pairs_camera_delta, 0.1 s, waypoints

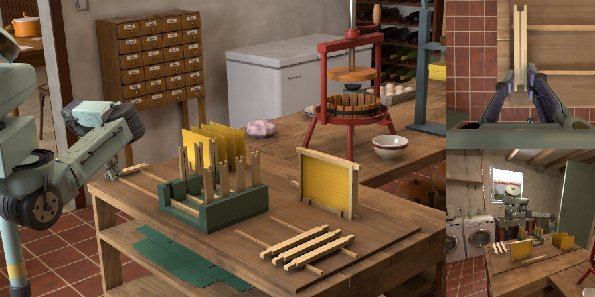R -365 75 2147, 37 76 53, 62 22 -75, 23. Base. Camera 1583, -5 -95 -31

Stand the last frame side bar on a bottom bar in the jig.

position x=+0 y=-14 z=-6 rotation rx=+0.3 ry=+0.0 rz=+0.2 grip=-23 | base forward=+0 left=+0 turn_left=+0.0
